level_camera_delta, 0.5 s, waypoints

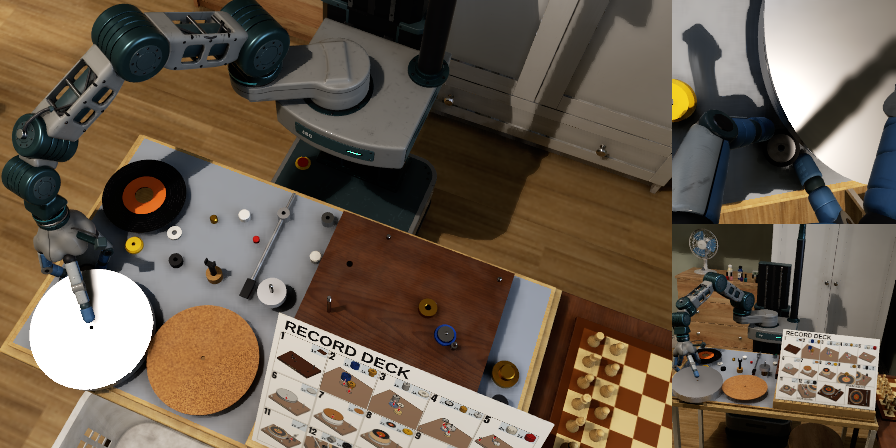R -479 1262 530, 8 97 -22, -94 0 -33, 33, tips 0 -26 159, 124 0 138, 0 26 159, -125 0 138. Base. Camera 2053, 1 89 45, 100 -1 0

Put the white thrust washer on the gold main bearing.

R498502505500500500495t500502499i500500500m500497499r500500500 B500500500
